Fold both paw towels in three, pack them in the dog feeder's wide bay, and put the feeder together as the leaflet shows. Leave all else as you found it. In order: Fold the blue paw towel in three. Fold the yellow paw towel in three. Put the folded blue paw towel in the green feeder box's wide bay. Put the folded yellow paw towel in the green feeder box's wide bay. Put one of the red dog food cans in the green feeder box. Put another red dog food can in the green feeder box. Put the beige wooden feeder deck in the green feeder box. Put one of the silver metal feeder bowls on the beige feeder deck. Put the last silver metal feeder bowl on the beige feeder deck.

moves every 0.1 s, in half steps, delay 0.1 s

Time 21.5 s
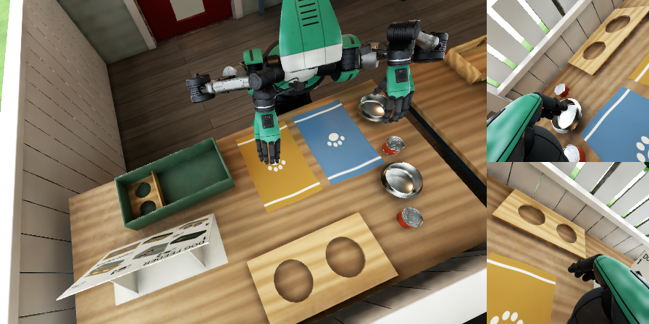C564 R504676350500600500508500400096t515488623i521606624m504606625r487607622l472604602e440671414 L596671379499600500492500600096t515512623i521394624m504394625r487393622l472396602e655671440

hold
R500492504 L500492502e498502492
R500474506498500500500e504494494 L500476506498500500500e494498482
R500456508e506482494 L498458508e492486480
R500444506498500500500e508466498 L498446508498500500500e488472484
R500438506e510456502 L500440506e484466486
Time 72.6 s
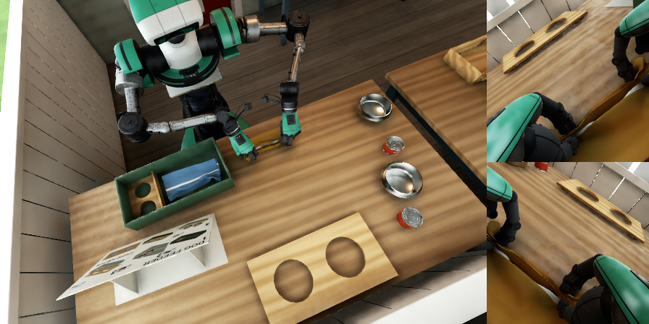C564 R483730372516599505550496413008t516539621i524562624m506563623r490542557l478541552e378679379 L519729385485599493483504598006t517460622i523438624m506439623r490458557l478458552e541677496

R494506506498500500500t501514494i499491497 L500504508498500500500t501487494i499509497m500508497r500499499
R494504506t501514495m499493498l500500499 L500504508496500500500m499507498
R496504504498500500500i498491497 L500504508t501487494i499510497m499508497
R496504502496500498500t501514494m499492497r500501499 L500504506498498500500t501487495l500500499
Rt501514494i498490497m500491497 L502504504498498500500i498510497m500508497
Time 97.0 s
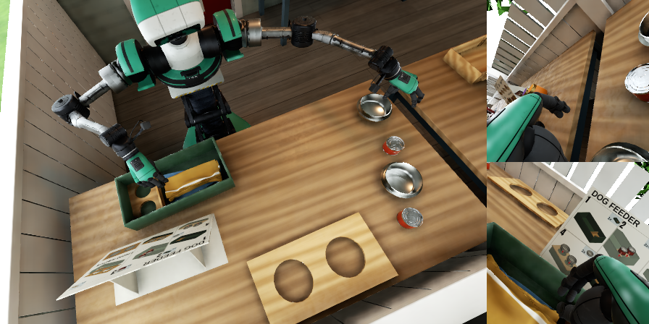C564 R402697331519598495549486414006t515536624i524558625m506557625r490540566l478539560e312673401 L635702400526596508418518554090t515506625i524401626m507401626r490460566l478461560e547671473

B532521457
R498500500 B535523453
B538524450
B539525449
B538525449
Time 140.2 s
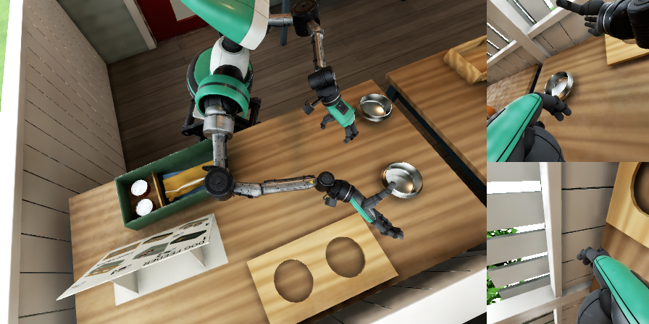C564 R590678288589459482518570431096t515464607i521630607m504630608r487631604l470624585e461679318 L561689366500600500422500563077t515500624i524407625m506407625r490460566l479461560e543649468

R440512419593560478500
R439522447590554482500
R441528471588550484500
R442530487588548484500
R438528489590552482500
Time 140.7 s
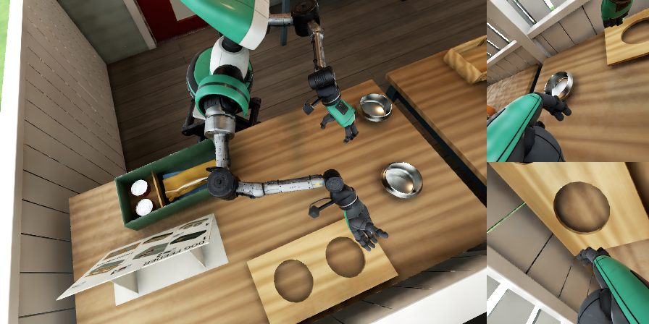C564 R571686269553497415514599506096t515464607i521630607m504630608r487631604l470624585e465680319 L561689367500600500422500563077t515500624i524407625m506407625r490460566l479461560e543649468

R428524478595560476500
R423520466595568468500
R423516462589572466500
R429512468581568468500
R438510479573560472500
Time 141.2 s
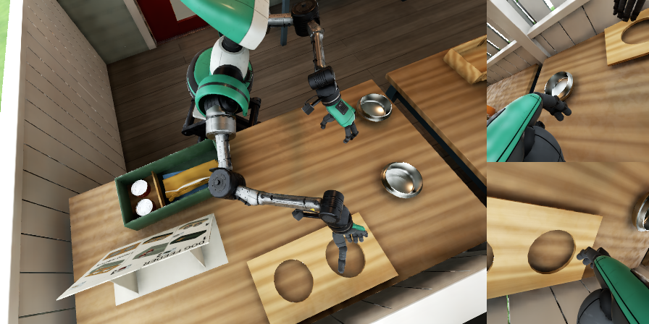C564 R550695262510562422558560555096t515464607i521630607m504630608r487631604l470624585e466680319 L561689366500600500422500563077t515500624i524407625m506407625r490460566l479461560e543649468

R448508489569554476500
R456506497563546477500
R464504501556540481500e500506500
R468502501548532485500e502508500
R476500503542526487500
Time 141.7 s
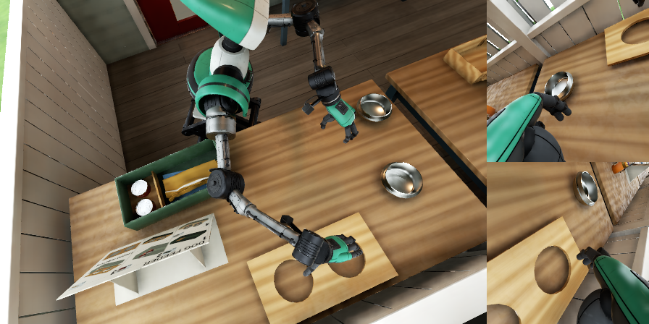C564 R538698262502594466588515546096t515464607i521630607m504630608r487631604l470624585e465681319 L561689367500600500422500563077t515500624i524407625m506407625r490460566l479461560e543649468

R482498506534520491500
R486496506526516493500
R490496504516510494500
R494498502508506498500
R498500500504502500500
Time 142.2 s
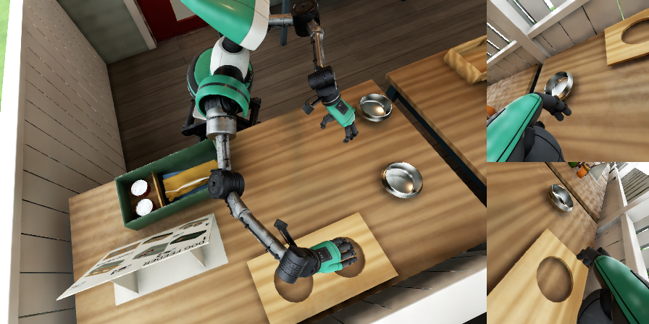C564 R535697264505599487593500536096t515464607i521630607m504630608r487631604l470624585e465681319 L561689367500600500422500563077t515500624i524407625m506407625r490460566l479461560e543649468

hold
hold
hold
R502510496t500503503i500497503m500497503r500497503l501498502
R504522494i500498502m500499501r500494505l501496504
R504530492t500513508i500493504m500496502r500494505
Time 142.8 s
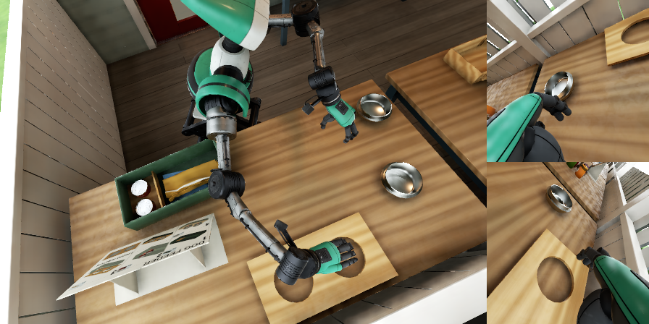C564 R535699263505599487593500536096t515465608i521628608m504629609r487630606l470622587e466682319 L561689367500600500422500563077t515500624i524407625m506407625r490460566l479461560e543649468

R504530490t500503503i500496503m500496503r500497503l501497503
R506528490t500507506i500496504m500493506r500495504l500497503
R506526492t500505504i500496504m500489509r500493505l500496504
R506526492498498500500t500507505i500490508m500490508r500495504l500496503
R504528492t500506504i500496502m500499500r500496503l500499501
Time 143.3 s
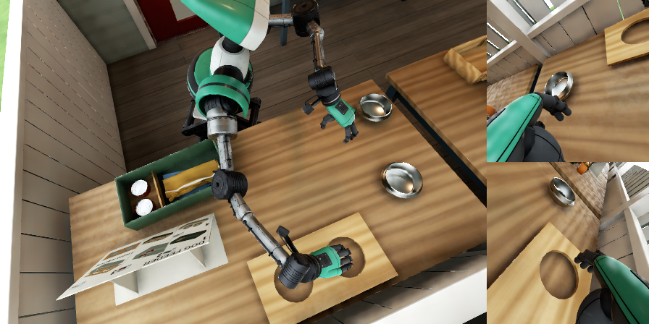C564 R537707261505599487593500536096t515475616i521622614m504619617r487620613l472614595e468684319 L561689367500600500422500563077t515500624i524407625m506407625r490460566l479461560e543649468

R506528492t501514505i500490504m500497500r500496503l500499501
R506528492t500496497i500496502m500495503r500496503l500496503
R506528490t500498499i500492506m500490507r500491505
R504532490t500502502i500494505m500490506l500494505
R504548494t500508505i500491505m500496503l500495503
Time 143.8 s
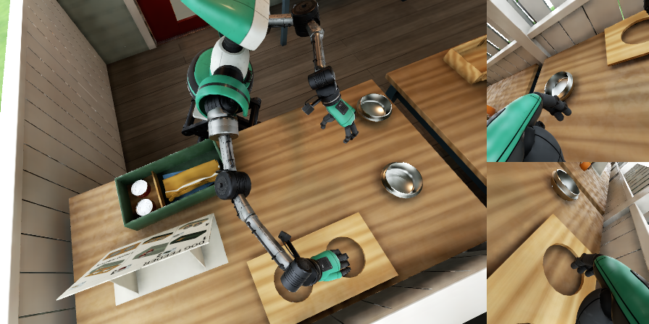C564 R538715258505599487593500536096t515479618i521612621m504611623r487612618l472609599e471685320 L561689367500600500422500563077t515500624i524407625m506407625r490460566l479461560e543649468

R502564496t500509505m500495502r500496502l500495503
R500562496t500504502m500497501r500497502l500497502
R500546498t500503501i501500500m500499500r500496501
R500524500t500512503i500495501m500497500
R500508500t500501500i500499500m500499500
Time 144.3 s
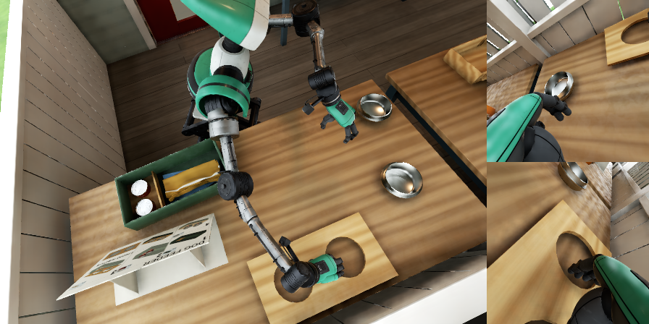C564 R539729257505599487593500537096t515489623i521604625m504605625r487606621l472603603e472690321 L561689366500600500422500563077t515500624i524407625m506407625r490460566l479461560e543649468

Ri500501500m500499500
Rt500501500i500497500m500497500r500496500l500498501
Rt500506500i500493500m500495500r500494500l500496502
Rt500507501i500494500m500495500r500494500l500497502
Rt500505500i500495500m500495500r500494500l500501500
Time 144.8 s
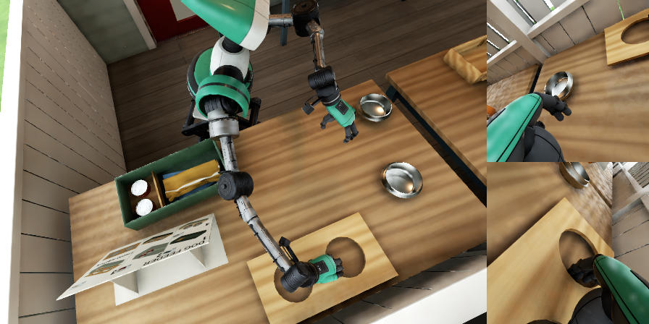C564 R539729257505599487593500537088t515496624i521598625m504600625r488600621l472600604e472690321 L561689367500600500422500563077t515500624i524407625m506407625r490460566l479461560e543649468

Rt500505500i500494500m500495500r500494500
Ri500494500m500495500r500494500l500497501
Rt500505500i500494500m500495500r500494500l500498501
Rt500505500i500493500m500495500r500494500l500501499
Rt500505500i500493500m500495500r500494500l500504498
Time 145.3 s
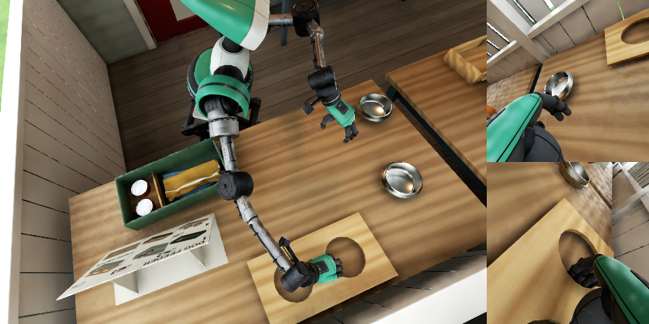C564 R539729257505599487593500537075t515502624i521592625m504593625r488591621l472599605e472690321 L561689367500600500422500563077t515500624i524407625m506407625r490460566l479461560e543649468

Rt500505500i500493500m500495500r500494500
Rt500505500i500493501m500495500r500494500
Rt500505500i500494501m500495500r500495500
Rt500504500i500494500m500495500r500500501
Rt500499500i501495500m500495500
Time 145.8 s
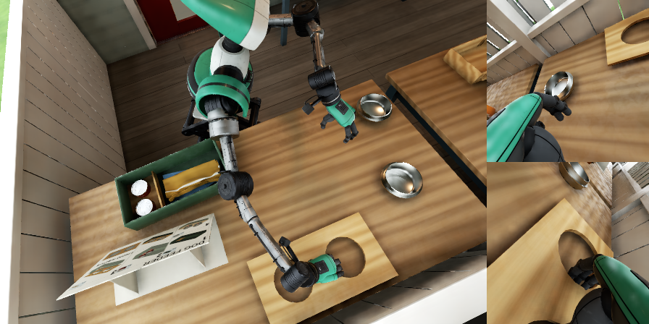C564 R539729257505599487593500537062t515508624i520585626m504585625r488584621l472603603e472690321 L561689367500600500422500563077t515500624i524407625m506407625r490460566l479461560e543649468

Rm500495500
Rt500508500m500498500r500499500l500498501
Rt502526497i500488499m500495499r500497499l501493503
Rt503542491i500480497m500491498r500495499l501489505
Rt504544488i499476496m500487497r500494499l501486505
Rt503543488i499473495m500484497r500493500l500484503
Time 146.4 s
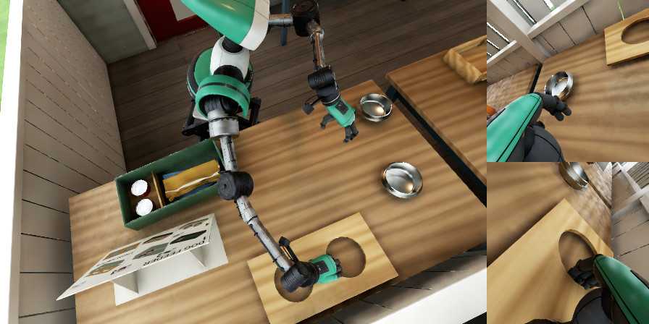C564 R539729257506599487593500537057t515511624i521583625m504584625r488585621l472596606e472690321 L561689367500600500422500563077t515500624i524407625m506407625r490460566l479461560e543649468

Rm500483497l500486501
Ri500473495
hold
R500498500 L500500504
R500476502 L501500524500498500500
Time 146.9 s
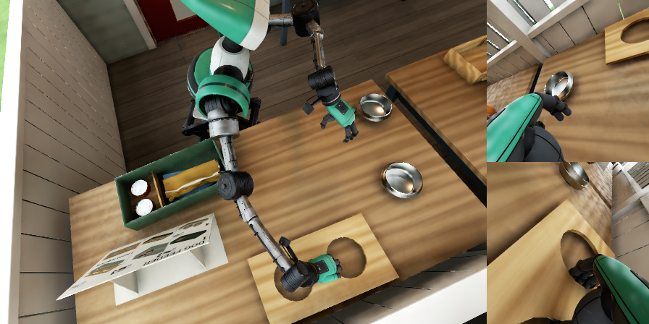C564 R539729257505599487593500537055t516512624i520582625m503583626r487584622l473578609e472690321 L561689367500600500422500563077t515500624i524407625m506407625r490460566l479461560e543649469

R502450508500496500500 L503500548
R509424532500486500500t501543487m501485496r501493499 L504498576500496500500
R517412558500474500500m501489497 L504500596500494500500e526492587
R522414573500468500500t500542487i499480497r501492499l500499500 L506500604500494502500e522494593
R524418577500466498500 L506500606502494502500e516496598
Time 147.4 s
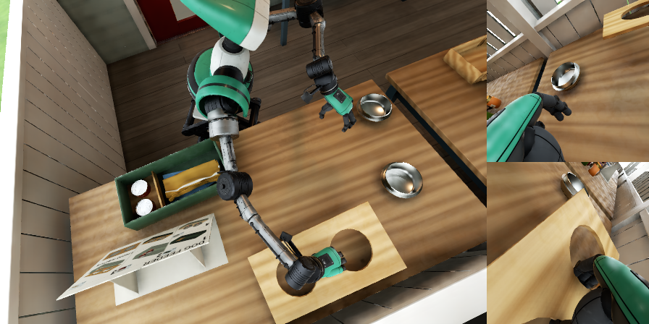C564 R541714265506599487587501549049t517513624i521577624m504577625r487584621l473578609e471686320 L562690384501600499420501560077t515500624i524407625m506407625r490460566l479461560e549648488

R526420577500466498500 L506502604502494502500e510500600
R526420579500466500500 L506502604502494502500e504506598
R526418579500464500500 L506500606502494502500e496504600
R524418581502464500500e528470503 L504500606502494500500
R524422581502464500500e522462501 L506502606502494500500
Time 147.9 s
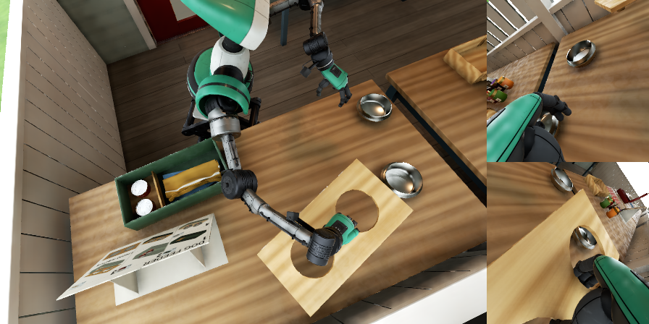C564 R548693286510599489568501574049t517513624i520577625m504577625r487584621l472577609e478682321 L564690412500600499417501555077t515500624i524407625m506407625r490460566l479461560e549649515

R524420577502466498500t499542487i500480496m500492498l501501500e528456501 L506500604502494502500
R524420577502466498500e536458507 L506500604502494502500
R526420579500464500500e538452511 L506500606502494502500
R526420581500464500500e530434509 L506500606500494502500
R526420579500466500500e524426513 L506502604500494502500
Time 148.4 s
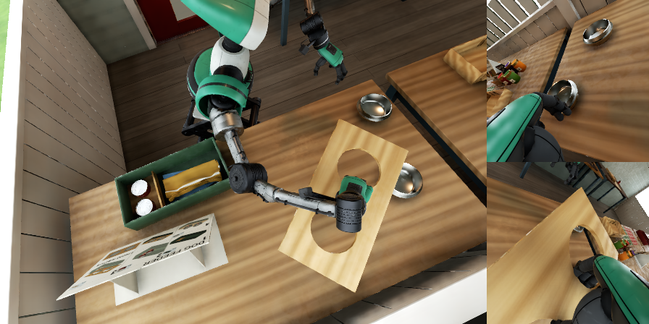C564 R555674307512599493540501592049t515513624i521577624m504577625r487585621l473578609e486669322 L565690439500600500414500551077t515500624i524407625m506407625r490460566l479461560e539653541

R524420577502466498500e524416515 L506500604502494500500
R522424573502468498500 L504500604502494500500
R519436560500474500500e519426526 L504502604e459516543
R515450546500480500500e509434526 L506502602500494502500e420528568
R505470522500490500500e502462516 L506502602498494500500e413528564
